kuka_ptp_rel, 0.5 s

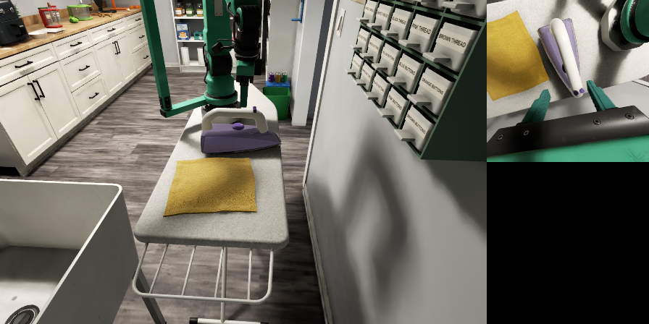R joints 22 -4 125 68 -68, 260 -105 1076, -14 6 -99, -71 69 14, 70. Camera 840 -619 1389, -61 53 -59, 66 75 0

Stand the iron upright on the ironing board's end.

PTP_REL {A1 0.54, A2 -0.41, A3 1.09, A4 -0.28, A5 -1.75}
